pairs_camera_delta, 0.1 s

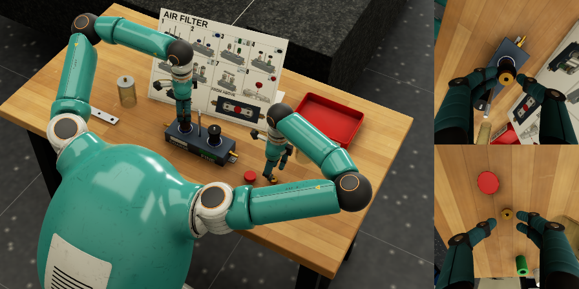R 166 75 1812, 0 64 77, 50 -67 55, 33, tips 0 -26 146, 12 24 147, -12 25 147. L -98 -99 1864, 1 64 77, -4 -77 64, 32, tips 0 25 145, 12 -24 146, -12 -24 146. Base. Camera 2337, 0 -64 -77

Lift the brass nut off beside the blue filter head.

R: position x=+0 y=+0 z=+0 grip=-1 thumb thumb_x=+0 thumb_y=-1 thumb_z=+0 index index_x=+0 index_y=+0 index_z=+0 middle middle_x=+0 middle_y=+1 middle_z=+0 | L: position x=+1 y=+0 z=+0 rotation rx=+0.0 ry=+19.2 rz=+23.1 grip=+1 thumb thumb_x=+0 thumb_y=+0 thumb_z=+0 index index_x=+0 index_y=-1 index_z=+0 middle middle_x=+0 middle_y=+0 middle_z=+0 | base forward=+0 left=+0 turn_left=+0.0
